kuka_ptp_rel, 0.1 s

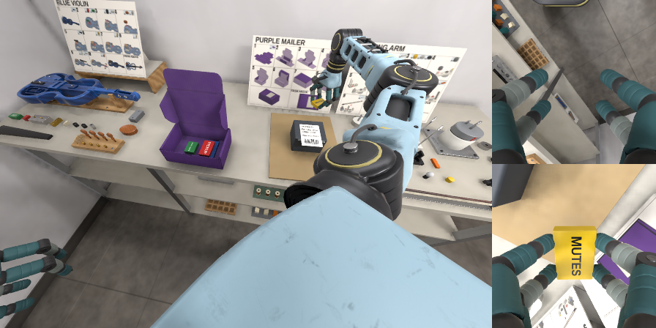R joints 56 90 -57 50 91 -89 -21, 314 -728 112, 0 1 -100, 94 -33 0, 34, tips 18 -24 130, 19 26 131, -19 26 131, -19 -25 131. L joints 73 67 -60 129 98 -98 -29, 369 208 176, 0 -14 -99, 0 99 -14, 50, tips 19 33 131, 19 -33 131, -19 -33 131, -19 33 131. Torso joints 701. Base. Head -45 55. Camera 103 -53 541, 40 -41 -82, -71 -70 0

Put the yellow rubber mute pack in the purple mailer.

R: PTP_REL {A1 -2.12, A2 5.91, A3 -2.17, A4 12.87, A5 4.63, A6 2.69, A7 4.23}
R: GRIP(19.3)
L: PTP_REL {A1 -0.03, A2 0.12, A3 0.02, A4 0.07, A5 0.02, A6 0.05, A7 -0.05}
L: GRIP(50.3)
